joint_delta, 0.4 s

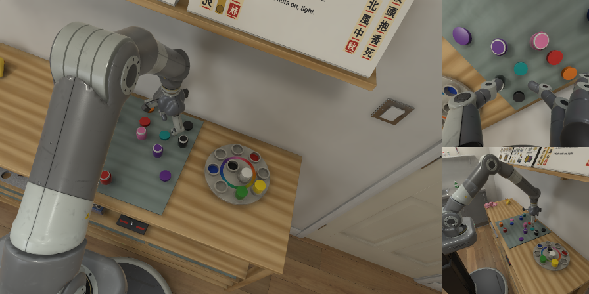R joints -3 44 -2 90 -13 55 -65, 667 20 106, 0 0 -100, 63 78 0, 52, tips 0 -39 176, 30 122 159, 0 36 178, -30 125 157. Torso joints 804. Base. Camera 85 -201 926, 57 1 -82, 29 -94 19

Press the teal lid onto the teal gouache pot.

R482544501489513460545501t500499500i500503497m500500500r500500500 B500500500
